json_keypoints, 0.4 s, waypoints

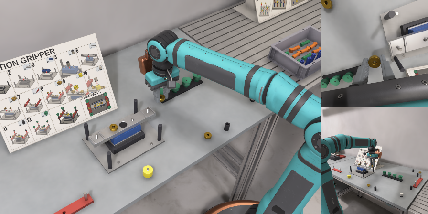R 547 99 127, 0 -1 -100, 8 100 -1, 26. Base. Camera -172 696 1031, 54 -45 -72, -60 -80 4
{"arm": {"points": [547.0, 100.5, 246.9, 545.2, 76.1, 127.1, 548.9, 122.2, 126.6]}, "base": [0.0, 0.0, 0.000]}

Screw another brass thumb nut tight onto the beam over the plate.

{"arm": {"points": [544.4, 186.7, 262.0, 549.8, 170.3, 142.0, 539.1, 203.1, 142.0]}}
